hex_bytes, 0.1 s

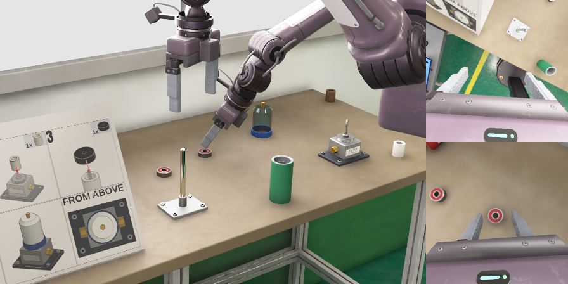R 7 713 1664, -51 85 14, 26 0 97, 56. L -26 451 1249, 0 100 0, 54 0 84, 110. Camera 762, 1 40 92, 100 -2 0

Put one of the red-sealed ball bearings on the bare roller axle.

7ED7E98548008008007E0800800800800800800000
